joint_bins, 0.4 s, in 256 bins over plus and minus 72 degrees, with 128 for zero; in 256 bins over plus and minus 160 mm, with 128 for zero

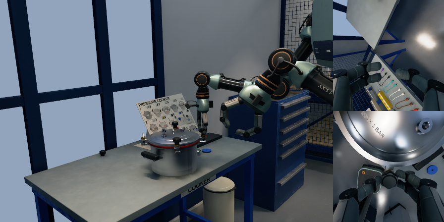R joints 28 -7 76 -7 -104 75, 562 -188 189, -1 -1 -100, 29 -96 1, 27, tips 0 -22 145, 12 22 147, -12 22 147. L joints -12 28 141 19 -90 22, 437 282 319, 58 0 -81, -81 0 -58, 25, tips 0 22 130, 12 -20 131, -12 -20 130. Torso joints 943. Base. Camera 438 1131 556, 21 -96 -20, -98 -21 -4

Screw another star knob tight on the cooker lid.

128 128 127 129 128 215 25 128 128 128 128 128 128 128 128 128 128 128 128 128 128 128 50 128 128 128 128 128 128 128 128 128 128 128 128 128
